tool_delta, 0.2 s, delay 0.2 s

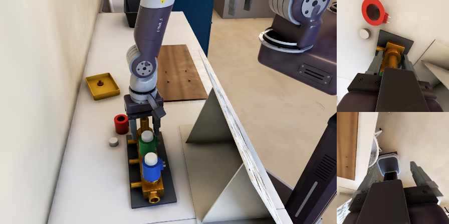R 311 355 1150, 0 100 0, 77 0 64, 94. L -56 511 547, 0 100 1, 95 0 31, 54. Base. Camera 571, 1 63 78, 100 -2 0

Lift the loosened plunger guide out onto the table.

R500500500500500500500 L500500501500500561480
